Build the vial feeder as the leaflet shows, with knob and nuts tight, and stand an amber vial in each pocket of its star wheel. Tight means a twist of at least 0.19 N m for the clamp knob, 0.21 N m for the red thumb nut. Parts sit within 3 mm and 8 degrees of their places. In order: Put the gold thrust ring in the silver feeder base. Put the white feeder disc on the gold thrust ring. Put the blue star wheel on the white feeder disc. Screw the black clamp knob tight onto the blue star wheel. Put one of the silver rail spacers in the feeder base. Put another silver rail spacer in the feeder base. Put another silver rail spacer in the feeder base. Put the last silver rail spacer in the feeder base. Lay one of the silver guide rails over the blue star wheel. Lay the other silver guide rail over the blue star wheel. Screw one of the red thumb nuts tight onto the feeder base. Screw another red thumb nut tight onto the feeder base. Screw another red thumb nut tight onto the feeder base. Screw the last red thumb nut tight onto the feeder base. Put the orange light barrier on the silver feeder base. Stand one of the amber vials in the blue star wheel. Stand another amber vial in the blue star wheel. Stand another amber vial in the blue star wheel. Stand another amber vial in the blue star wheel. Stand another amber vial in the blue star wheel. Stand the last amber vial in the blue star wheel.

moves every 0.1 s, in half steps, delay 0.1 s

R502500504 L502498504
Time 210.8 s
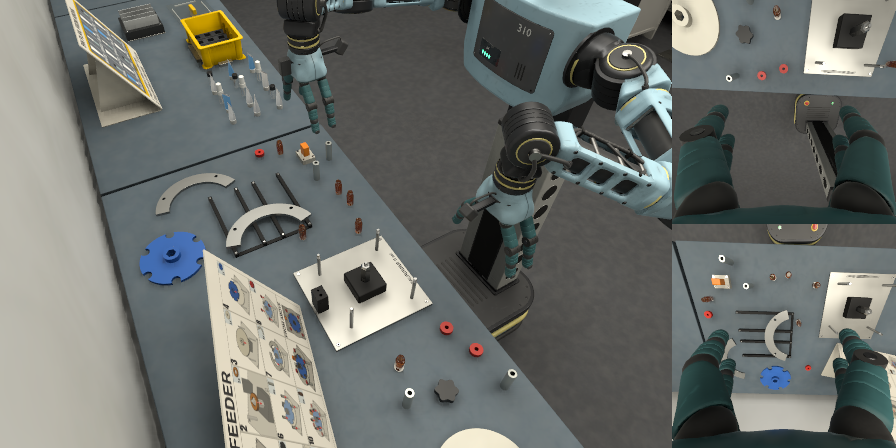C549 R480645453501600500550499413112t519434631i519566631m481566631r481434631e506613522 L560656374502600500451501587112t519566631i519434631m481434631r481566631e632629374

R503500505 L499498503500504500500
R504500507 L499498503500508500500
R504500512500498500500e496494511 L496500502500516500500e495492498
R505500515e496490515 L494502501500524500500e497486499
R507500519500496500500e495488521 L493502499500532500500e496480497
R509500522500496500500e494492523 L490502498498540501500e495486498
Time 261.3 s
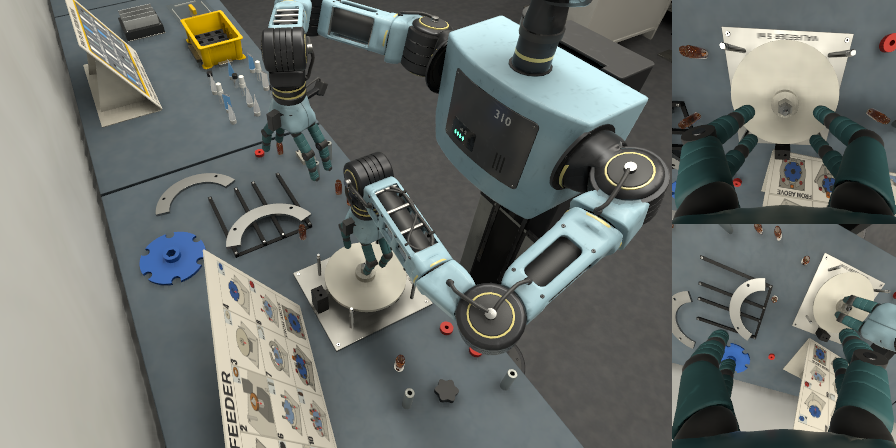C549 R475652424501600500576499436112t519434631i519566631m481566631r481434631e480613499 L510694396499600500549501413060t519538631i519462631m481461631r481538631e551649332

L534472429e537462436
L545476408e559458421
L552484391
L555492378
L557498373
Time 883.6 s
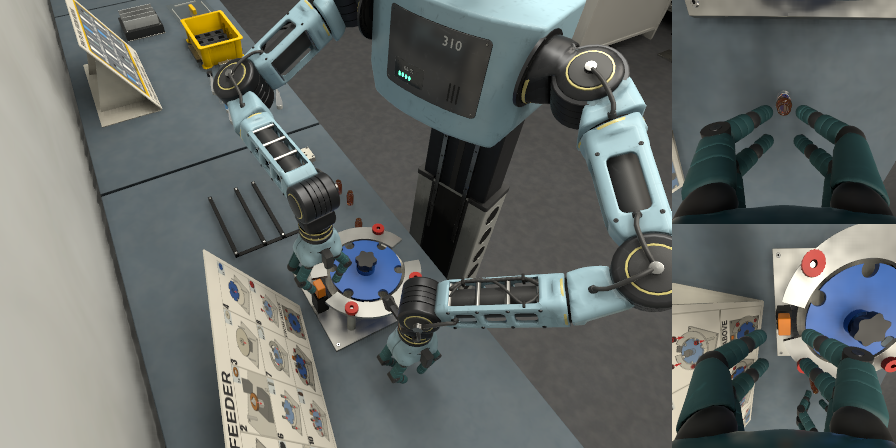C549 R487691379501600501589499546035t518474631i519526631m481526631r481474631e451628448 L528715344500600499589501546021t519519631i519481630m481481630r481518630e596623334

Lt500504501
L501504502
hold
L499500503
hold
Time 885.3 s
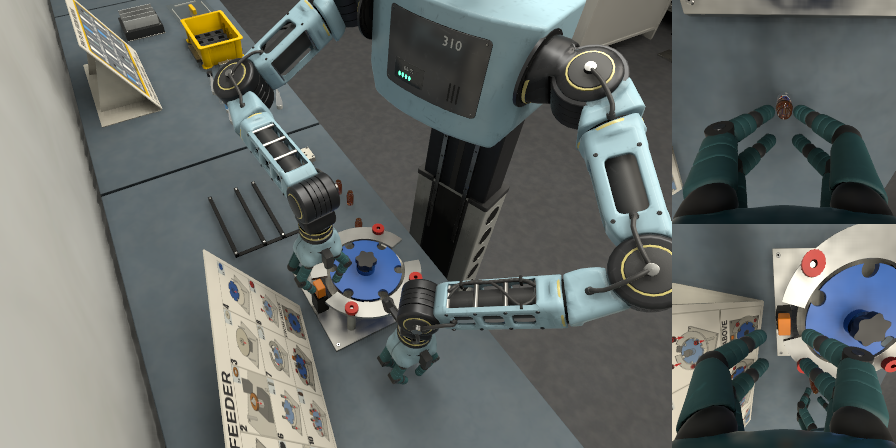C549 R487691379501600501589499546035t518474631i519526631m481526631r481474631e451628448 L528716345500600499589501545017t519517631i519483631m481484631r481517631e595624335

Lt500495500i500505500m500505500r500495500
Li500506500m500505500r500495500
Lt500500499i500500499m500505500r500495500
Lt500500499i500500499m500505500r500495500
Lm500505500r500495500
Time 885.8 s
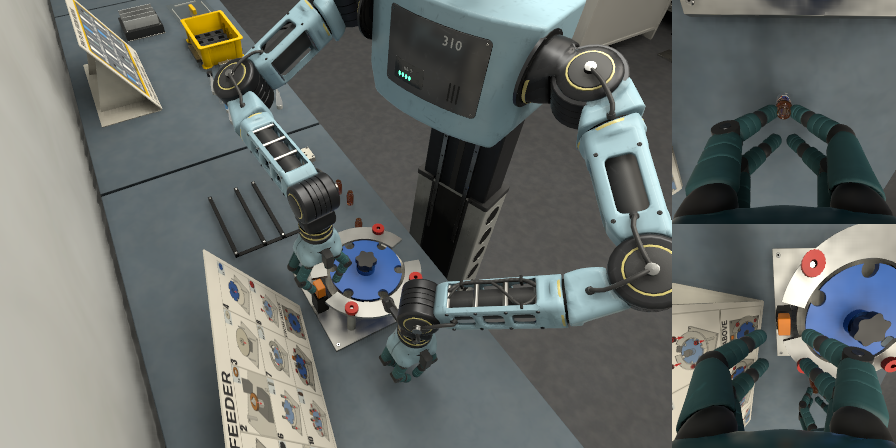C549 R487691379501600501589499546035t518474631i519526631m481526631r481474631e451628448 L528716345500600499589501545010t519513632i519487632m481490631r481510631e595624335

Lt500498500i500504499m500502499r500498499
Lt500495498i500509497m500506497r500494497
Lt500494498i500511497m500507496r500493496
Lt500494498
hold
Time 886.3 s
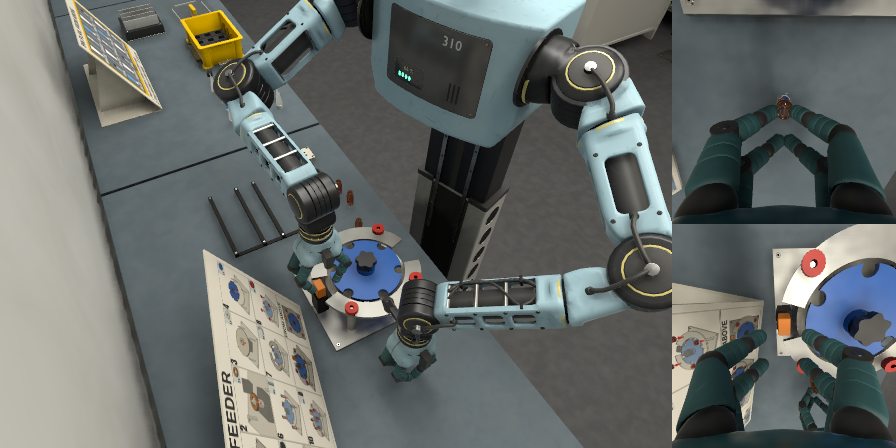C549 R487691379501600501589499546035t518474631i519526631m481526631r481474631e451628448 L528716345500600499589501545009t519512631i519487631m481494631r481507631e595624335

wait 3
R498500510498500501500t500502499i500496499m500496499r500504499 L499492503
R496498518496502500500t500508498i500487497m500488497r500512497 L499484503
R492498529495506498500t500503500i500494499m500495499r500506499 L499472503
R489496539493508499500t500508498i500487496m500487496r500513496 L499462503
R486496552492510497500t500496502i500506502m500505502r500495502 L500454504499500498500
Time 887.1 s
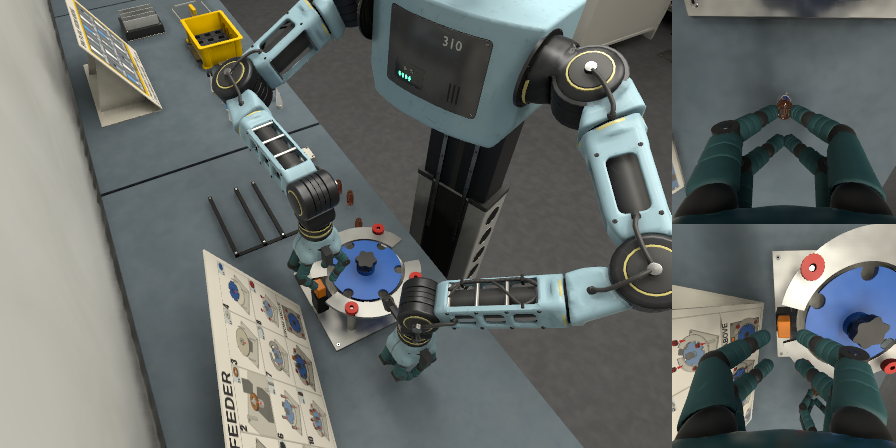C549 R487691381501600500589500545023t518480630i519519630m481519629r481481630e450628451 L528714345500600499589501545008t519512631i519488631m481494630r481506630e596623335

R481496561489510496500t500496501m500506502 L499448507
R479498569488512495500 L499446512
R479498569488512495500i500504501r500495501 L497444517e503476492
R478498572488514495500 L497444520
R479498569488514495500 L497446520
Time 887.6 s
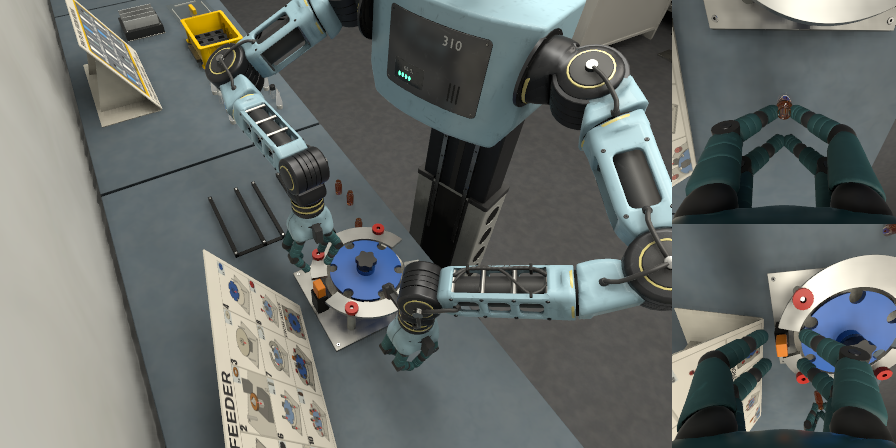C549 R483691392503600492592501539031t518476631i519523631m481523631r481477631e444629465 L527705346500600498589501545008t519512631i519488631m481494630r481506630e597620333

R479500569488512495500 L496448522
R479504569489512496500 L495452525
R481508568489512496500 L496460531
R483510569489512496500 L495470538
R485516568488510495500 L491480545
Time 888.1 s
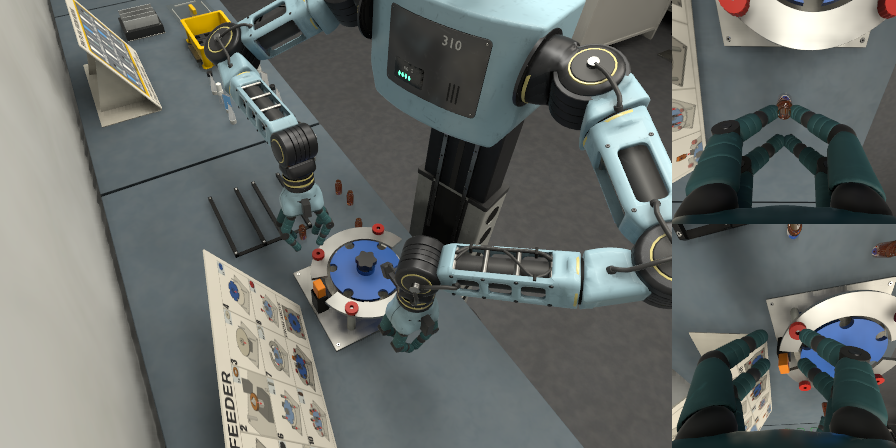C549 R479690403504599484595501531032t518476631i519524631m481524631r481476631e441627483 L526696350500600498589501545008t519512631i519488631m481494630r481506630e598616332

R486520565488510495500 L491490549
R486526565489510496500 L489496555
R488528564487510497500 L489498555
R490530564487510497500 L489498557
R490530561487508497500 L488496556
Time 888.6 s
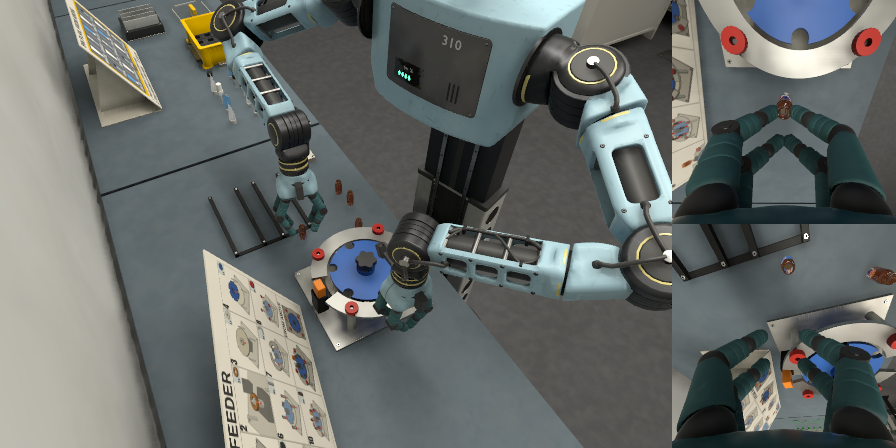C549 R476695417506597475597500523032t518476631i519524631m481524631r481476631e443623501 L524693359501600498589500545008t519512631i519488631m481494630r481506630e594618332

R492534555490508498500 L487498558
R494538546492506497500 L486502556
R497542533495504498500 L488506556
R497544520 L489510550
R498544510497502499500 L493510544
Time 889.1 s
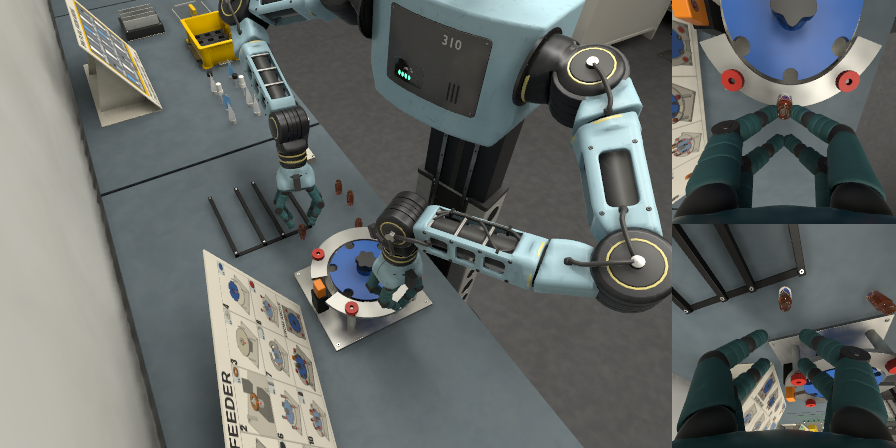C549 R474701426506595469598500519032t518476631i519524631m481524631r481476631e446618512 L522693369501600498589500545008t519512631i519488631m481494630r481506630e587622333

R503538505 L495510534e476508505
R504530503 L499510525
R504520503 L499508516
R503512501 L500504509
hold
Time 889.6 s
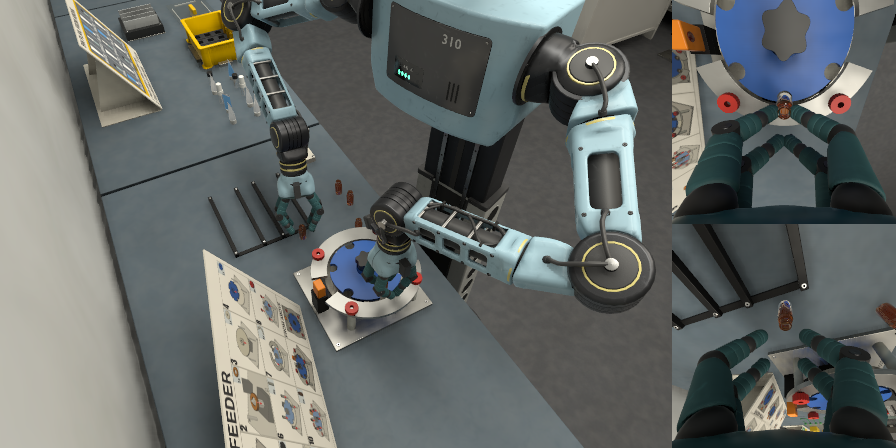C549 R474709428506594467598500518032t518476631i519524631m481524631r481476631e447621512 L520695377501600498589500545008t519512631i519488631m481494630r481506630e582624335

hold
R501500502
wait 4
R504498498 L504500500
hold
hold
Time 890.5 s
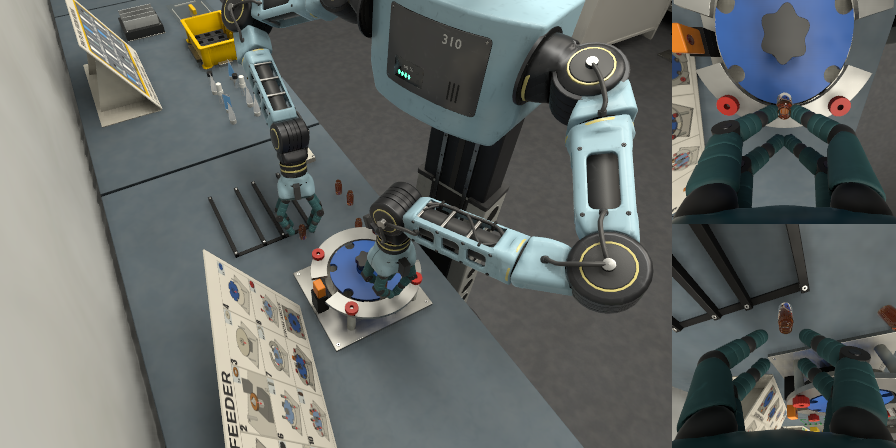C549 R474710428506594467598500517032t518476631i519524631m481524631r481476631e447621511 L520695377501600498589500545008t519512631i519488631m481494630r481506630e582624335

hold
R503500501
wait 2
R504506503t500502500i500495499m500496499r500505499 L504500498
R504510503t500510497i500484495m500485495r500516495 L504502496499500503500
R504514504t500504499i500493498m500493498r500507498
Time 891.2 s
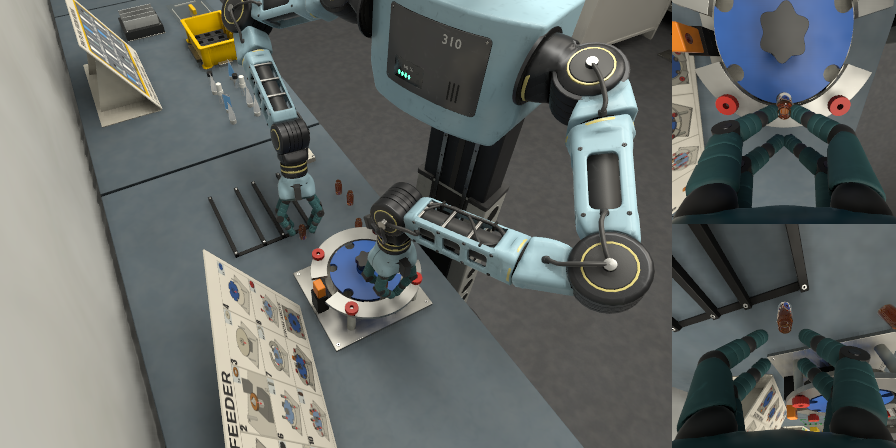C549 R474710428506594467598500517031t518476631i519523631m481523631r481476631e447621511 L520695377501600498589500545008t519512631i519488631m481494630r481506630e582624335

R504514503t500512496i500482493m500483494r500517493 L504502496497500504500
R504514503t500497502i500507502m500506503r500493502 L505504497
R503512501r500492503 L504504500
R501508502t500493503i500513504m500511504
R501506502i500507502 L503502501
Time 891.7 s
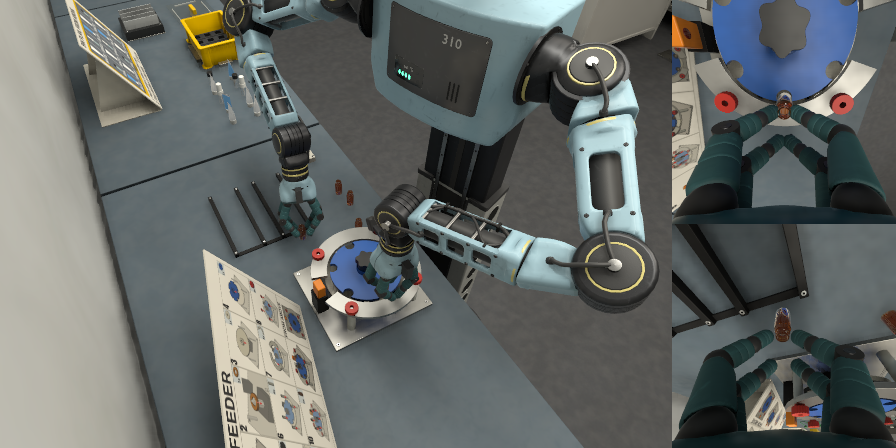C549 R474713428506594467598500517020t518481631i519517630m481517630r481482630e447623511 L521696376499600497589502545008t519512631i519488631m481494630r481506630e584624335

Rt500499500i500503501
hold
hold
R502498499t500505500i500495500m500495500r500505500 L501500502
L499500503
R504496498t500505500i500495500m500495500r500505500
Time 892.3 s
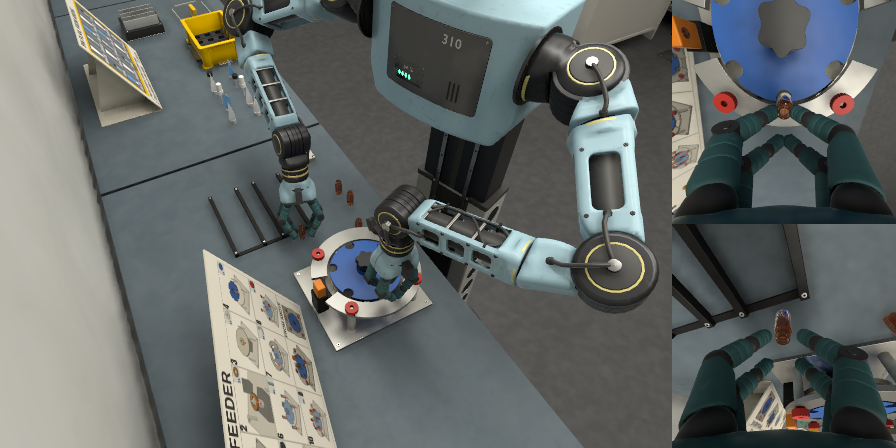C549 R474713428506594467598500517023t518481631i519520631m481519631r481481631e447623511 L521696376499600497589502545008t519512631i519488631m481494630r481506630e584624335

R502498499t500505500i500495500m500495500r500505500 L499502503
Rt500505500i500495500m500495500r500505500
Rt500505500i500495500m500495500r500505500
Rt500505500i500495500m500495500r500505500
Rt500500499i500500499m500495500r500505500
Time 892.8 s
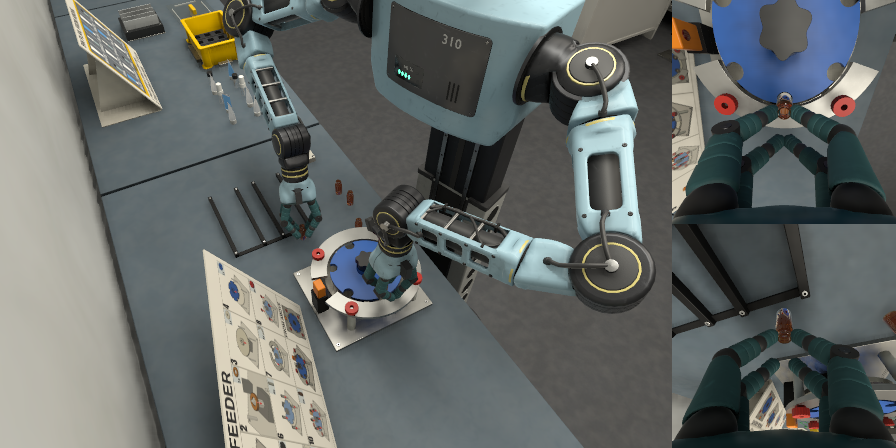C549 R474713428506594467598500518010t518488631i519514632m481512631r481488631e447623510 L521697377499600497589502545008t519512631i519488631m481494630r481506630e583624335

Rt500499499i500500499m500495500r500505500
Rm500495500r500505500
Rt500502499i500497499m500498499r500501499
Rt500506498i500492497m500495497r500505497
R503498501t500507498i500490497m500493496r500507496
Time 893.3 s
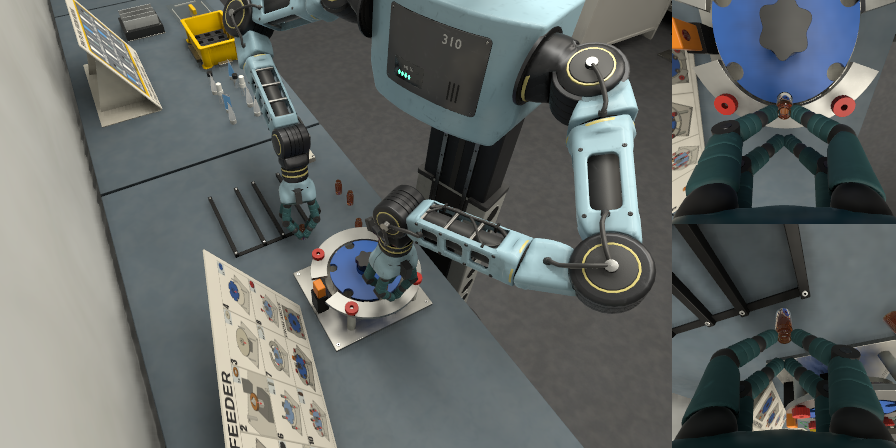C549 R474713428506594467598500517011t518487631i519514631m481507631r481493631e447623510 L521697377499600497589502545008t519512631i519488631m481494630r481506630e583624335

hold
Rt500505499
hold
hold
L503502501
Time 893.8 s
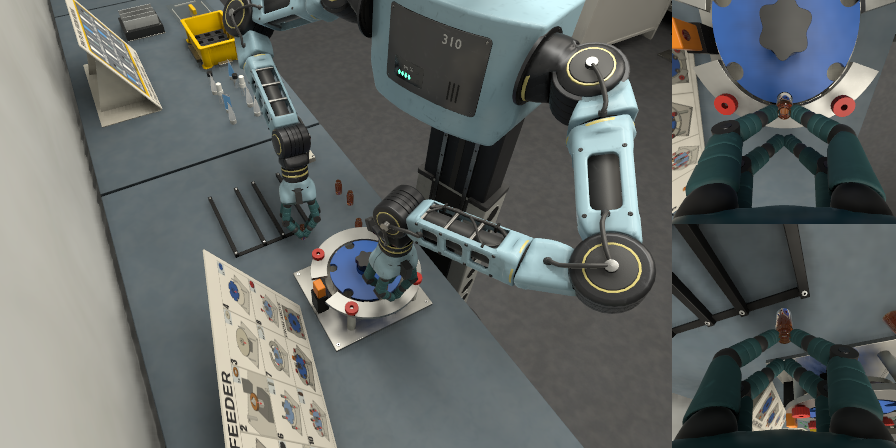C549 R474713428506594467598500517008t518488631i519513631m481506630r481494630e447623510 L521697377499600497589502545008t519512631i519488631m481494630r481506630e583624335

L503506501
L504512500
L505514502
L504516503
L504516503
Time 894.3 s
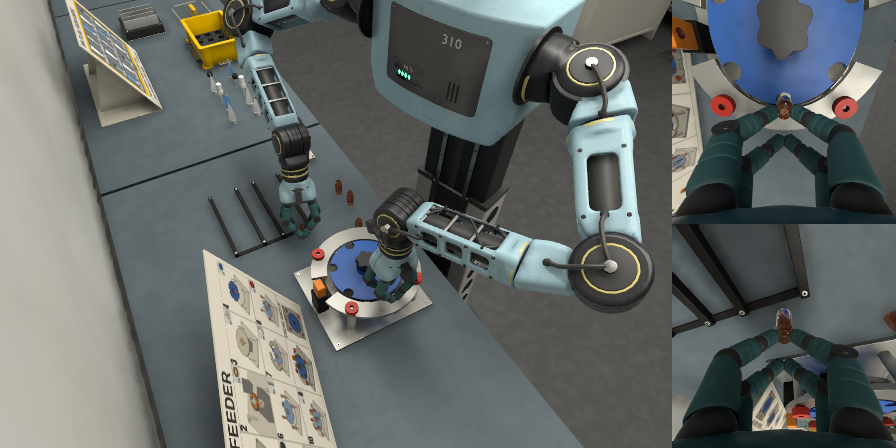C549 R474713428506594467598500517008t518488631i519513631m481506630r481494630e447623510 L521698377499600497589502545008t519512631i519488631m481494630r481506630e583625335

L501516502
L502514499
L502512499
hold
L503506501
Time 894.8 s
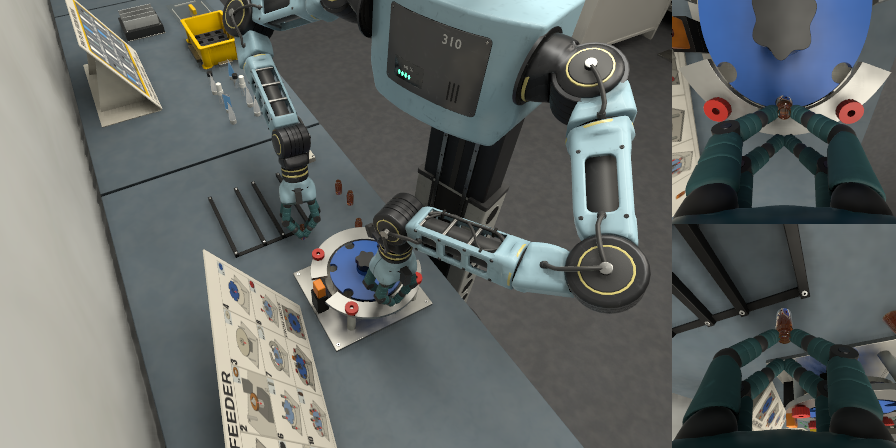C549 R474713428506594467598500517008t518488631i519513631m481506630r481494630e447623510 L521701377499600497589502546008t519512631i519488631m481494630r481506630e583626336

L502506499
hold
L500504500
L501502502
hold
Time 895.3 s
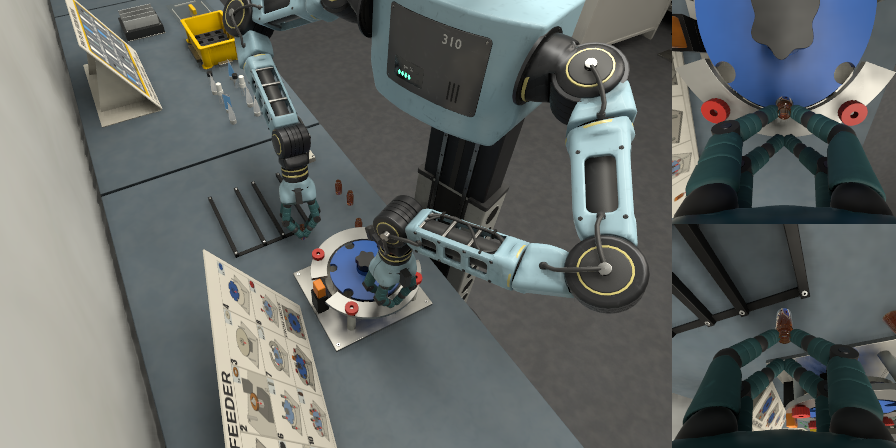C549 R474713428506594467598500517008t518488631i519513631m481506630r481494630e447623510 L521703376499600497589502545008t519512631i519488631m481494630r481506630e583627336

hold
L503500501
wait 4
L503502501
hold
hold
L503498501
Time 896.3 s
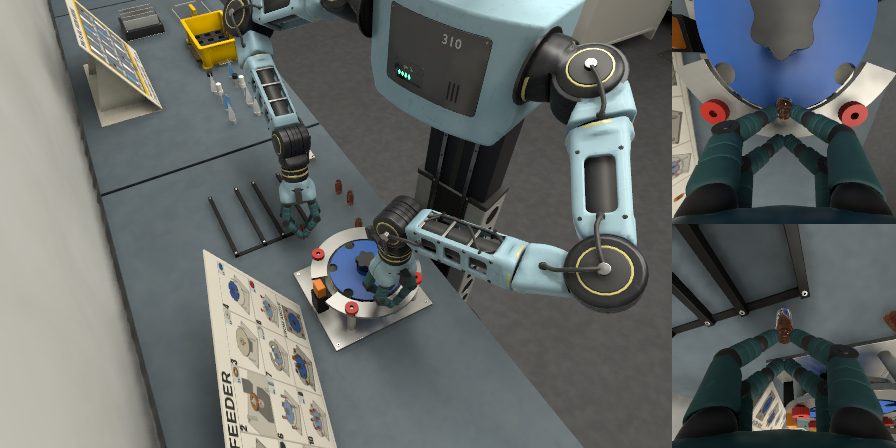C549 R474713428506594467598500517008t518488631i519513631m481506630r481494630e447623510 L521703377499600497589502545008t519512631i519488631m481494630r481506630e583627336

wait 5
Lt500496499i500506498m500504498r500496498
Lt500499499i500502499m500501499r500499499
Lt500501500i500499500m500499500r500501500
Lt500504500i500496500m500497500r500503500
Lt500505500i500495500m500493500r500507500
Lt500511500i500490500m500486501r500513501
Lt500506500i500493500r500512501
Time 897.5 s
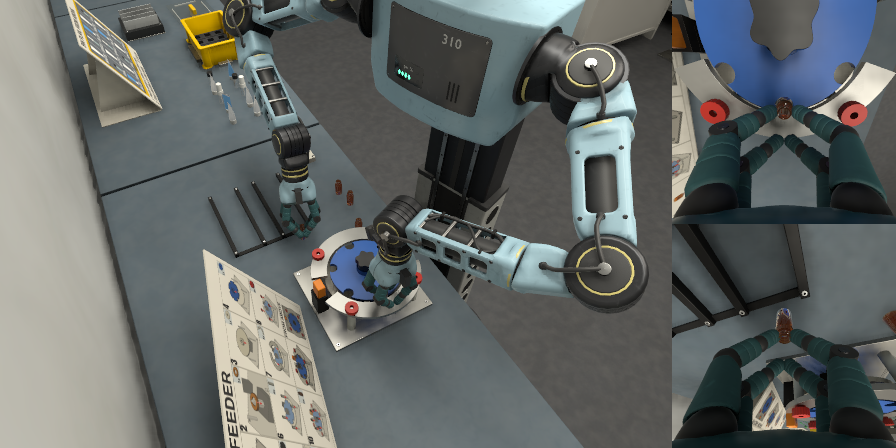C549 R474713428506594467598500517008t518488631i519513631m481506630r481494630e447623510 L521703377499600497589502545015t519516631i519485632m481491630r481509630e583627336

hold
hold
Lm500498500r500502500
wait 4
R503490501 L501492502
R503480501 L501484502
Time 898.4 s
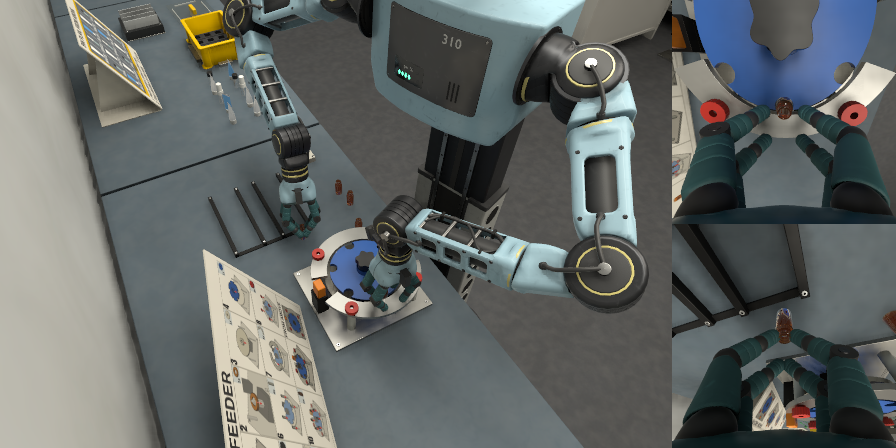C549 R474713428506594467598500517008t518488631i519513631m481506630r481494630e447623510 L521703377499600497589502545028t519522631i519478632m481478631r481522631e583627336

R503464501 L501474502
R502452499 L503464501502500499500
R502440495 L504456498
R504430487 L506452495
R508426480 L512454492502500499500
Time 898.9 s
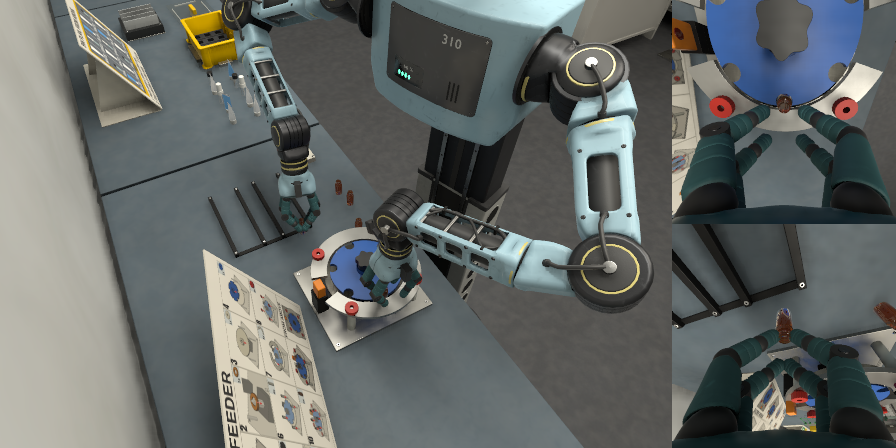C549 R474706428506594467598500517008t518488631i519513631m481506630r481494630e447620512 L521698377499600497589502545028t519522631i519478632m481478631r481522631e584625335

R512426474 L515458486
R515432463 L522460478
R518440455 L526462471
R523448448 L529462465
R526456444 L529462461
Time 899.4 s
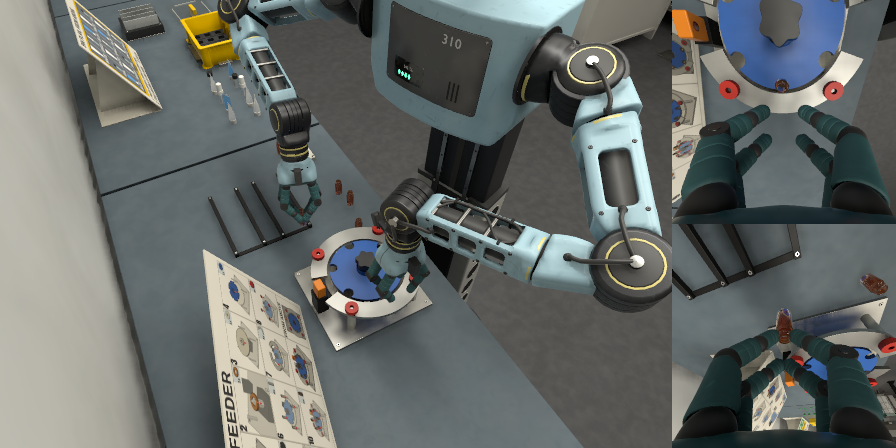C549 R476693422506594467598500517008t518488631i519513631m481506630r481494630e445618510 L524689374499600498589501545028t519522631i519478632m481478631r481522631e588621333

R532468439500502500500e485532431 L530470458501500497500
R536478435 L532478457
R540488433500504500500 L532486457
R541494430500504500500 L534490456
R542496427498506501500 L534494456
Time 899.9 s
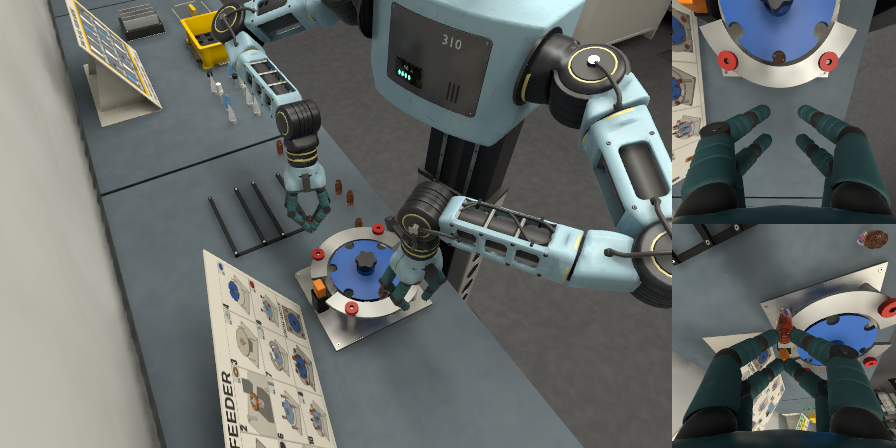C549 R481687410506594468599500516008t518488631i519513631m481506630r481494630e443625497 L529684365500600499589501546028t519522631i519478632m481478631r481522631e598615332

R542498427 L534496456
R542496427498506501500 L534496456
R541496430 L536498455
R541496430499506498500e519522414 L536498455
R541498430 L536498455
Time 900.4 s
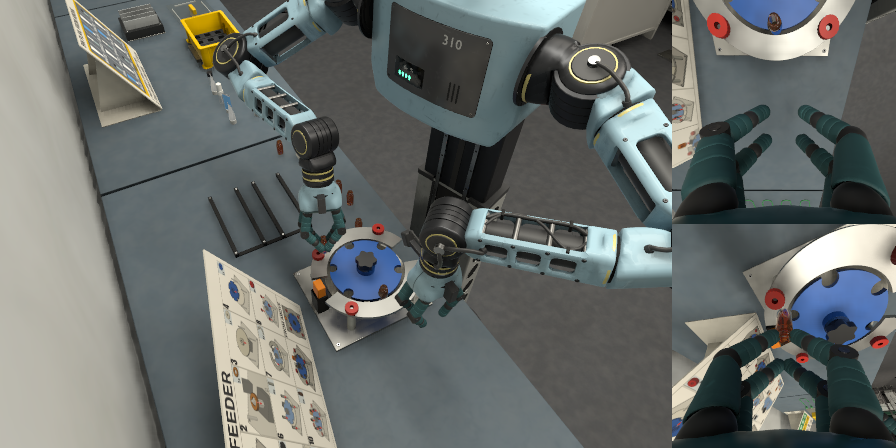C549 R489686395504594467599500513008t518488631i519513631m481506630r481494630e445633480 L536683356500600499589500545028t519522631i519478632m481478631r481522631e607612334

R540504433498506501500 L536498455
R539510435498506501500 L533498454
R537516441498506501500 L529498456
R533520450 L527498460
R526522462500504500500 L523496466
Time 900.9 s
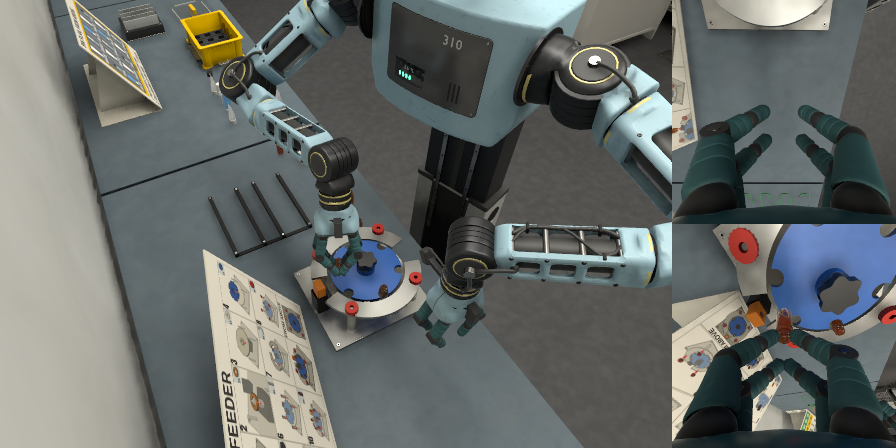C549 R497688382503594467600500509008t518488631i519513631m481506630r481494630e450637464 L542683347500600499589500545028t519522631i519478632m481478631r481522631e616608336

R518522473 L520494472
R512520483 L514496479
R507516492497502499500 L510496488
R503512496 L506498495
hold
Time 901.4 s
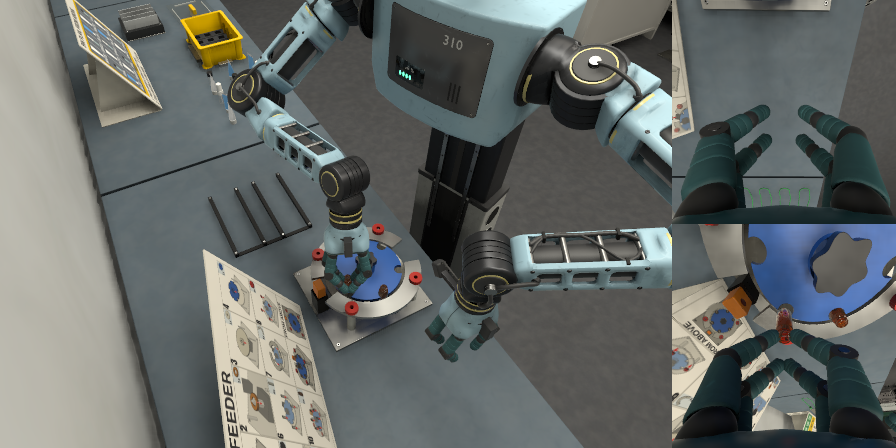C549 R500692375503595467600500507008t518488631i519513631m481506630r481494630e455640458 L546682341500600499589500546028t519522631i519478632m481478631r481522631e620606338

R501502502
hold
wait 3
R498498505 L498498505
hold
hold
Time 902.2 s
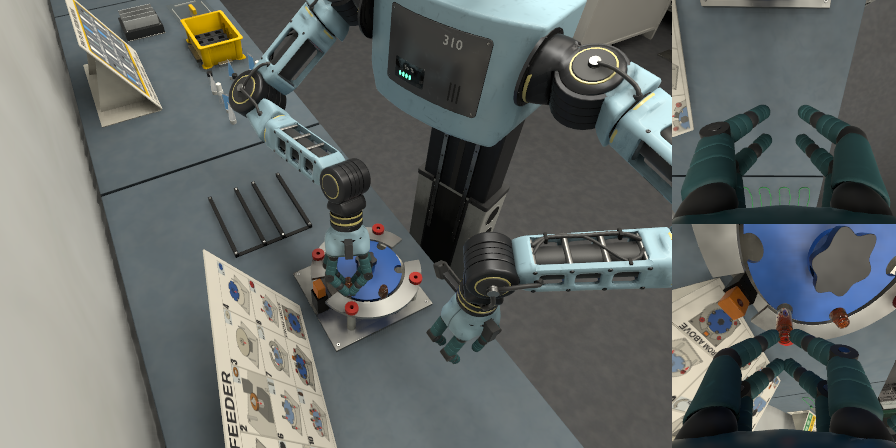C549 R500693375503594467600500507008t518488631i519513631m481506630r481494630e455640458 L546682340500600499589500546028t519522631i519478632m481478631r481522631e620606338

hold
Rt500506497i500493497
hold
hold
R500500504
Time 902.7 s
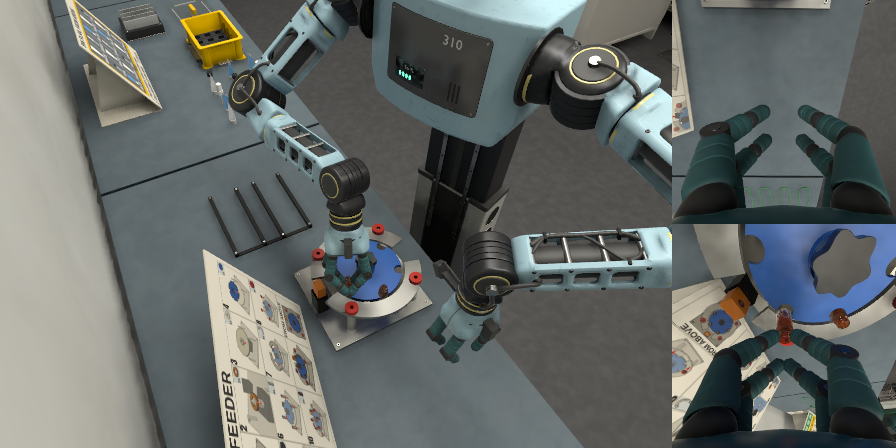C549 R500693375503594467600500507008t518489630i519514631m481506630r481494630e455640459 L546682340500600499589500546028t519522631i519478632m481478631r481522631e620606338

R501504506
R501506506
hold
R502504504
hold
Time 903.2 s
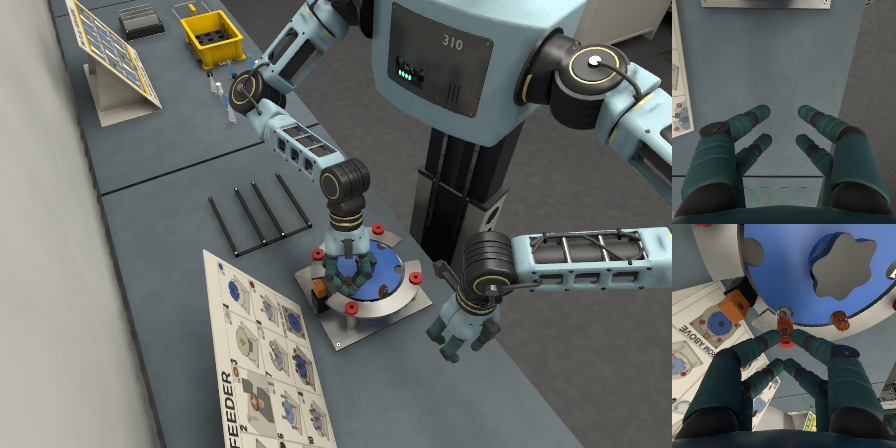C549 R500693376503594467600500507008t518490630i519514631m481506630r481494630e455640459 L546682340500600499589500546028t519522631i519478632m481478631r481522631e620606338

hold
hold
R499500503501500497500
R498500501502500495500
R498500501501500493500t500504499i500491497
R500500500501500493500
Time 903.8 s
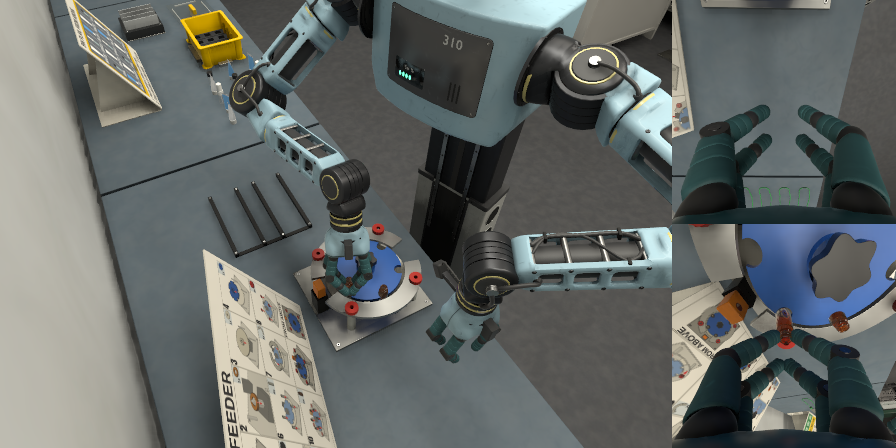C549 R501694376504594467600498507008t518490630i519514631m481506630r481494630e455641459 L546682340500600499589500546028t519522631i519478632m481478631r481522631e620606338

hold
R499502503
R499502503499500498500
hold
hold
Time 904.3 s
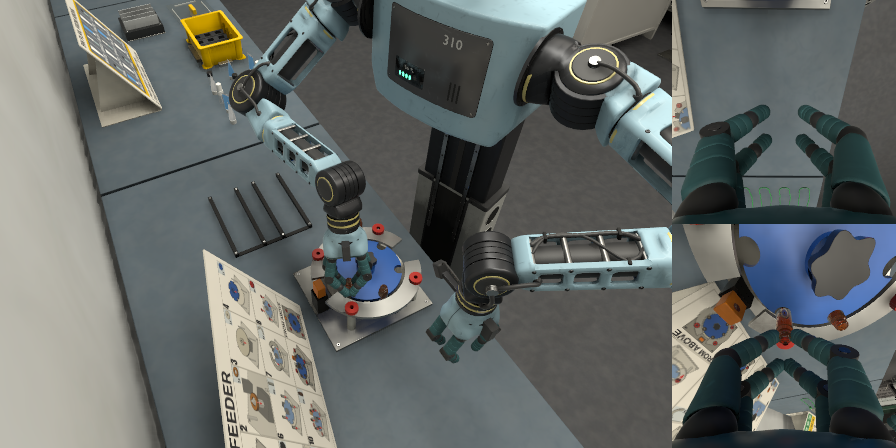C549 R501694375507594467600495507008t518489631i519513631m481506630r481494630e455641460 L546682340500600499589500546028t519522631i519478632m481478631r481522631e620606338

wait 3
R499500503
R499502503
R498504501
R500508500
R501510502
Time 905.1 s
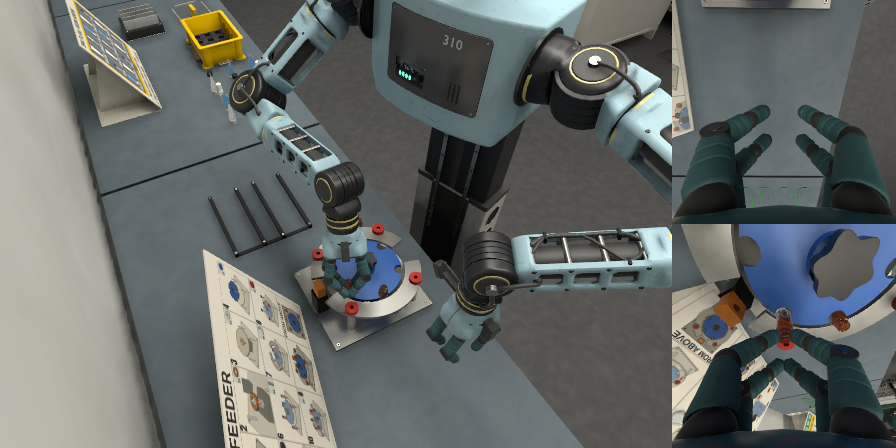C549 R500695375507594467600495507008t518489631i519513631m481506630r481494630e455641460 L546682340500600499589500546028t519522631i519478632m481478631r481522631e620606338

R502512504
R500512504
R500514504
R500514504
R500514504
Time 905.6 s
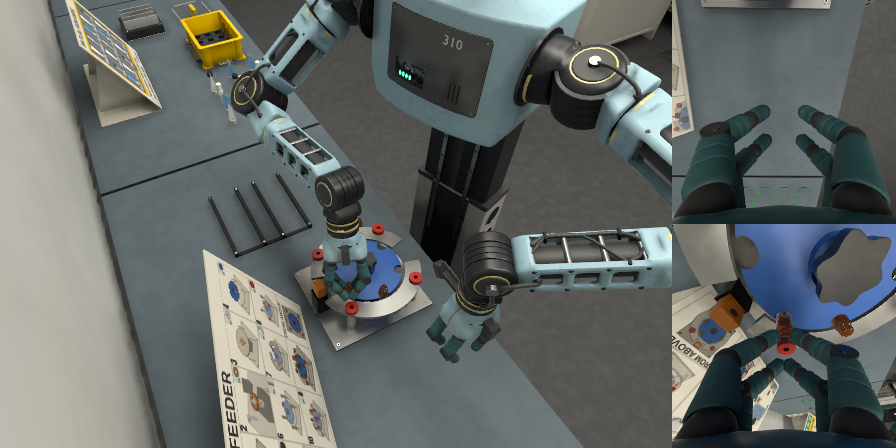C549 R500697375507594467600495507008t518489631i519513631m481506630r481494630e456642460 L546682340500600499589500546028t519522631i519478632m481478631r481522631e620606338

R500510504
R500508504
R499508503
R499508503
R499506503
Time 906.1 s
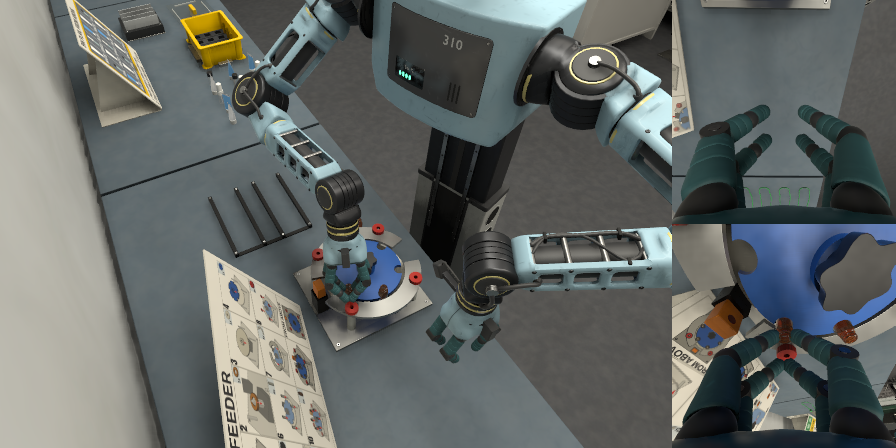C549 R500700375507594467600495507008t518489631i519513631m481506630r481494630e456642461 L546682340500600499589500546028t519522631i519478632m481478631r481522631e620606338

hold
R499498503
hold
hold
hold
hold
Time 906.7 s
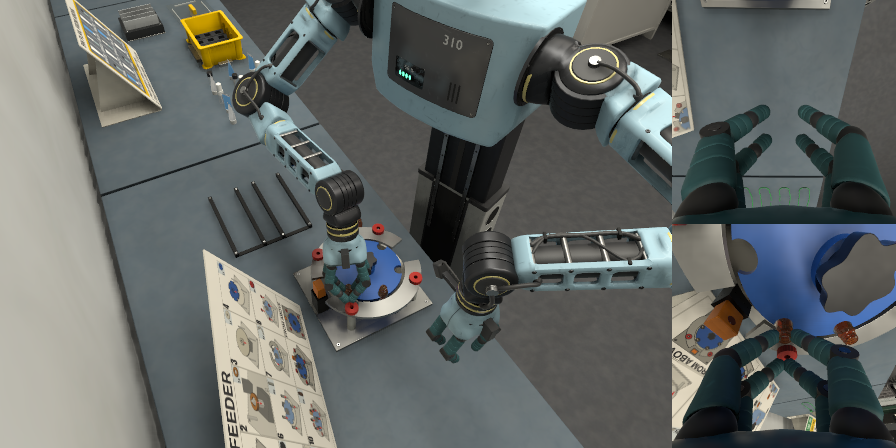C549 R500700375507594467600495507008t518489631i519513631m481506630r481494630e456642461 L546682340500600499589500546028t519522631i519478632m481478631r481522631e620606338

hold
Ri500493498m500495498r500505498
Rt500502499i500497499m500498499r500502499
Rt500499500i500501500m500501500r500499500
Rt500497500i500503500m500503500r500497500
Rt500495500i500505500m500505500r500495500
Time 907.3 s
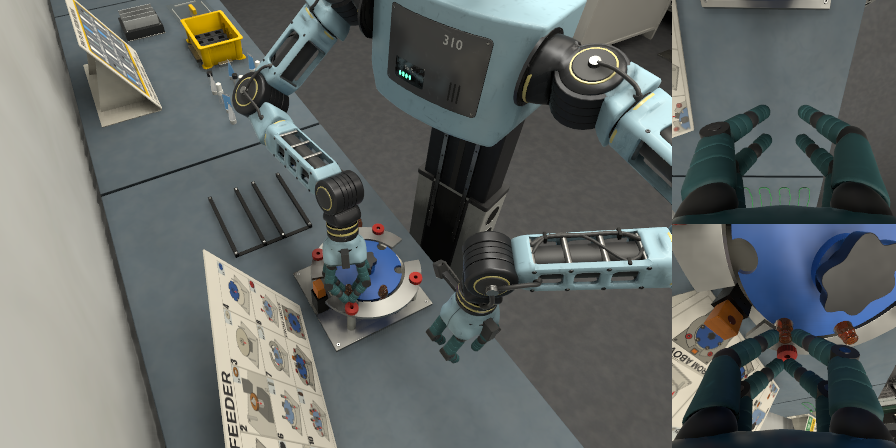C549 R500700375507594467600495507011t518488631i519515631m481507630r481493630e456642461 L546682340500600499589500546028t519522631i519478632m481478631r481522631e620606338

Rt500489500i500511499m500513500r500487500
Rt500492501i500507500m500513501r500488501
Ri500503500r500490501
Rt500499500
hold
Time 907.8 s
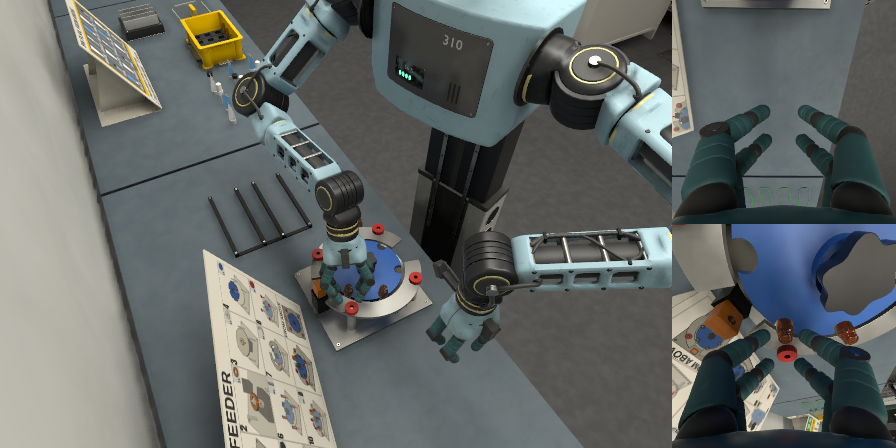C549 R500700375507594467600495507028t518478632i519523631m481520631r481480631e456642461 L546682340500600499589500546028t519522631i519478632m481478631r481522631e620606338

hold
Rm500501500
hold
R502494504
R502488504
R500476504
R499468503
R499470503
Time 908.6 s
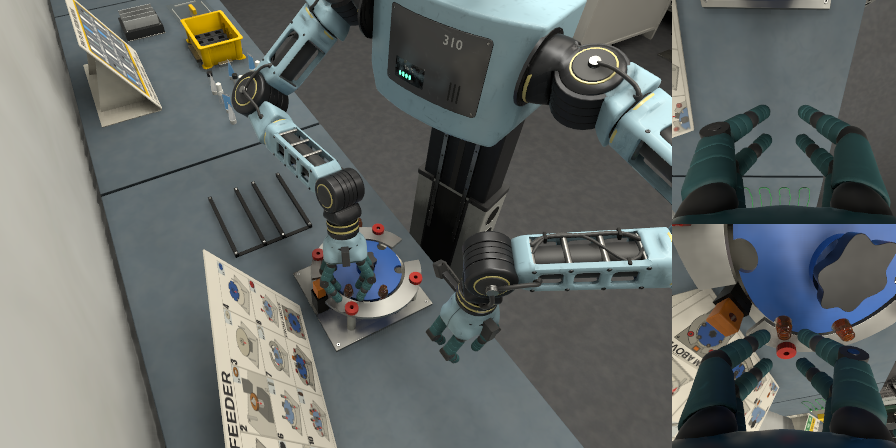C549 R500698376507594467600495507027t518478631i519522631m481522631r481479631e456642460 L546682340500600499589500546028t519522631i519478632m481478631r481522631e620606338

hold
hold
hold
hold
R499490503
R500482504499498503500
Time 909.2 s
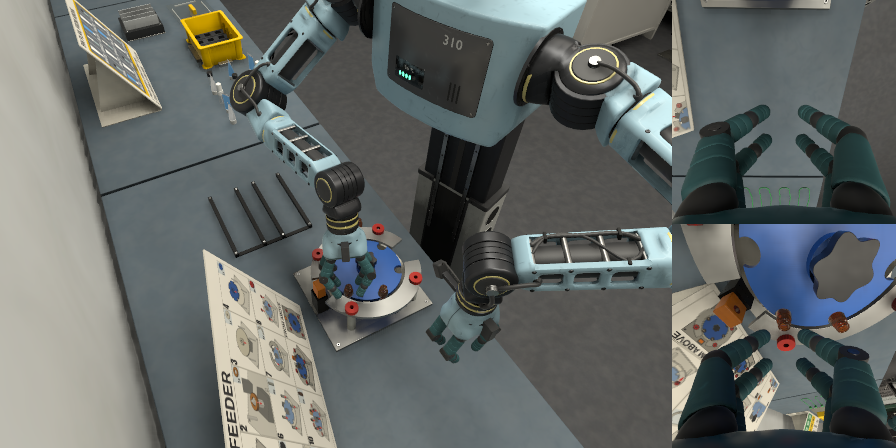C549 R500695375507594467600495507027t518478631i519522631m481522631r481479631e455641460 L546682340500600499589500546028t519522631i519478632m481478631r481522631e620606338

R501472506500496504500
R499464507498494505500
R499460507498494505500
R498458505498496505500
R500462504500496504500
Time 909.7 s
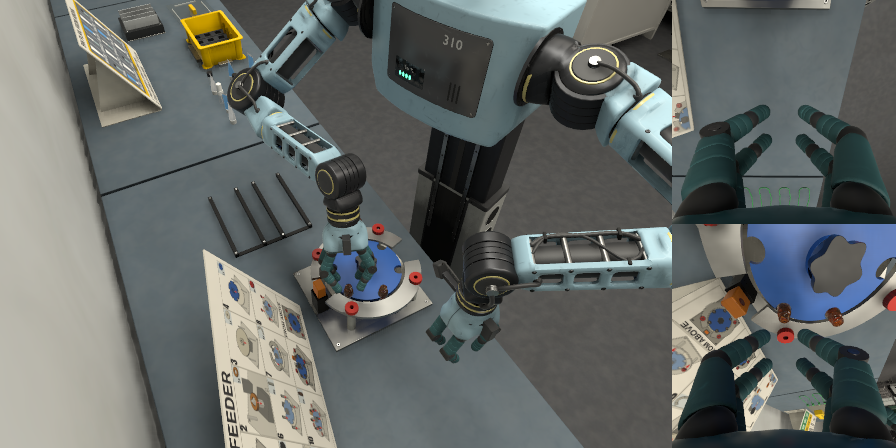C549 R500690376506594467600497509027t518478631i519522631m481522631r481479631e454640460 L546682340500600499589500546028t519522631i519478632m481478631r481522631e620606338

R502470504
R502480504501498502500
hold
hold
hold
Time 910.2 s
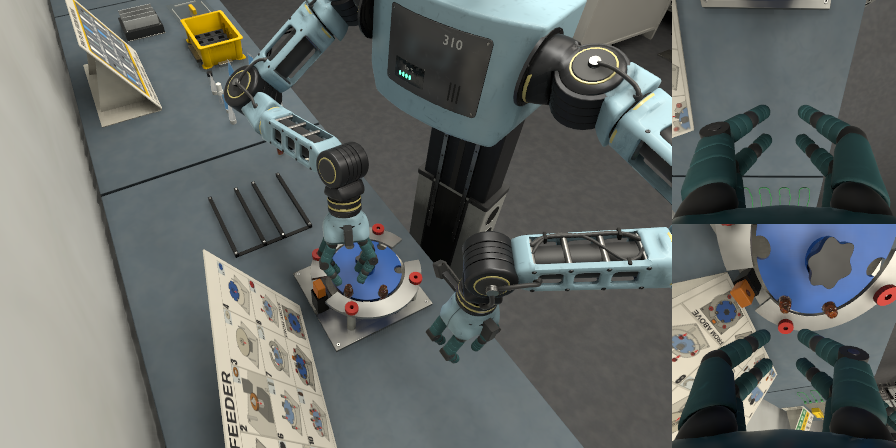C549 R500685376504594467599499511027t518478631i519522631m481522631r481479631e453638458 L546682340500600499589500546028t519522631i519478632m481478631r481522631e620606338

hold
B497502495
B488507482
B476514463
B466520447
B460524438
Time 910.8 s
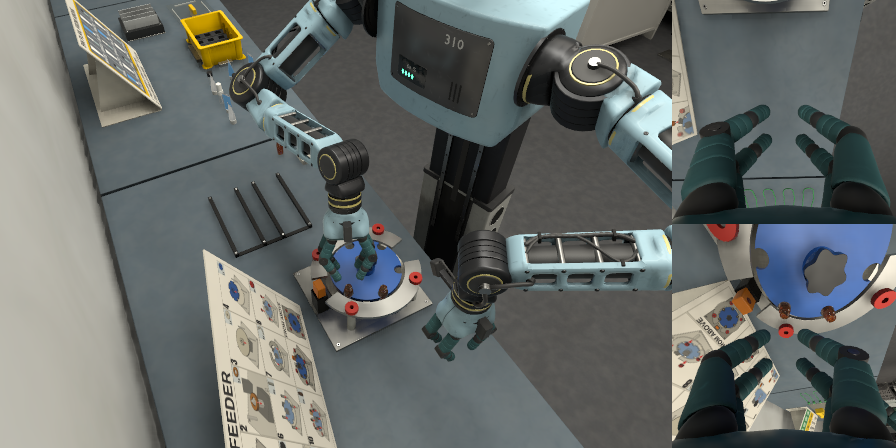C549 R501685380503594467600499506027t518478631i519522631m481522631r481479631e459638465 L544682342501600499591500541028t519522631i519478632m481478631r481522631e619606336

B459525436
B463523442
B471518455
B483510474
hold
